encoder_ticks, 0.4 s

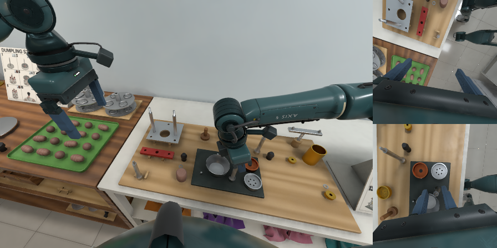R joints 93 39 -105 121 -98 98 -7, 365 -195 128, 0 -35 -94, -100 1 -1, 34. L joints 110 49 -90 108 107 -99 -39, 418 201 302, 1 0 -100, -99 17 -1, 110. Torso joints 406. Base. Camera 112 -7 539, 73 -7 -68, -9 -100 0
3101,2491,858,3420,934,3165,1963,34,3294,2604,1023,3281,3260,917,1606,110,406,0,0,2048

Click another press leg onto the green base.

3169,2619,917,3420,963,3152,1638,34,3294,2604,1023,3281,3260,916,1606,110,406,0,0,2048
